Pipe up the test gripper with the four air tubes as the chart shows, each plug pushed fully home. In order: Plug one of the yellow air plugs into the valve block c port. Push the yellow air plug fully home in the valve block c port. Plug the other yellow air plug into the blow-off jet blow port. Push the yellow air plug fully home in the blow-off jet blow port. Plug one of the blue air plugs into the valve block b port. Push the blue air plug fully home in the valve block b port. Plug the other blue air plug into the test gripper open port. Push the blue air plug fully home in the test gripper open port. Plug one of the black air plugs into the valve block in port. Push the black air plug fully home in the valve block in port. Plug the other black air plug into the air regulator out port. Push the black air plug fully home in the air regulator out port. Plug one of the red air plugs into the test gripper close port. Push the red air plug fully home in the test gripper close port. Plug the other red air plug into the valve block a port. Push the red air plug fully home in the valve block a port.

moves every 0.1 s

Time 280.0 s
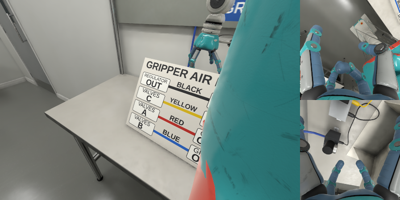C536 R550546371490600501421493439109t500405609i595500609m500528623r472500623e588436338 L423453265500600500554500584050t500532623i573500623m500468623r517500579e411431201 E443535

R500499498500489500500
R500499499500494500500
hold
R500498499
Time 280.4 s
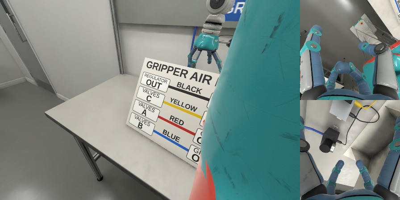C536 R550546371490600500426493433109t500405609i595500609m500528623r472500623e588436338 L423453265500600500554500584050t500532623i573500623m500468623r517500579e411431201 E443535

R500498499
hold
hold
hold
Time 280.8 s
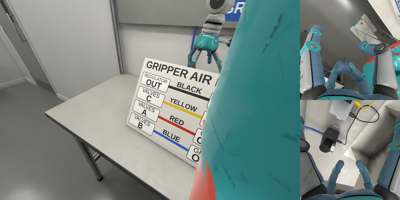C536 R550546371490600500426493433109t500405609i595500609m500528623r472500623e588436338 L423453265500600500554500584050t500532623i573500623m500468623r517500579e411431201 E443535

B496500500
B491500500
B486500501
B482500502
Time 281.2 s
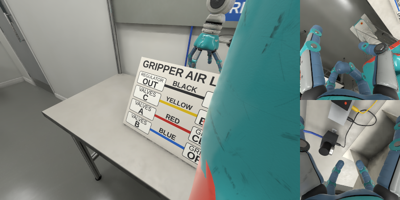C536 R550546371490600500426493433109t500405609i595500609m500528623r472500623e587436339 L423453265500600500554500584050t500532623i573500623m500468623r517500579e410431201 E443535

B477499504
B472499505
B467499505
B463499505
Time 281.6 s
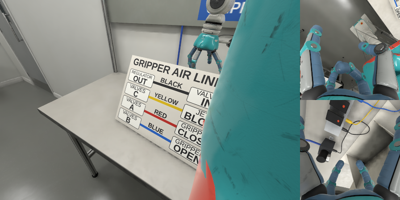C536 R550546371490600500426493433109t500405609i595500609m500528623r472500623e587436339 L423453265500600500554500584050t500532623i573500623m500468623r517500579e409431202 E443535

B460499505
B455499505
B451498505
B447498505
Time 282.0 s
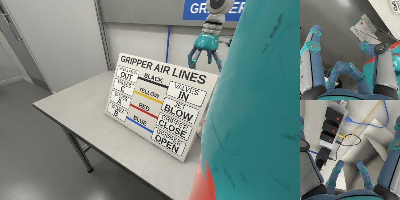C536 R550546371490600500426493433109t500405609i595500609m500528623r472500623e586436340 L423453265500600500554500584050t500532623i573500623m500468623r517500579e409431203 E443535

B444498503
B441499502
B437499501
B436499501
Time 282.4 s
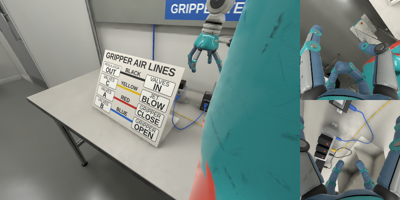C536 R550546371490600500426493433109t500405609i595500609m500528623r472500623e585436340 L423453265500600500555500584050t500532623i573500623m500468623r517500579e408431203 E443535

B433499500
B430499500
B429499499
B428499499
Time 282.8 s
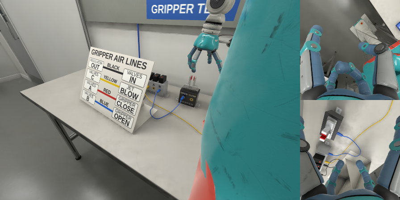C536 R550546371490600500426493433109t500405609i595500609m500528623r472500623e585436341 L423453265500600500554500584050t500532623i573500623m500468623r517500579e407431203 E443535

B426499499
B426499499
B426500499
B425500498
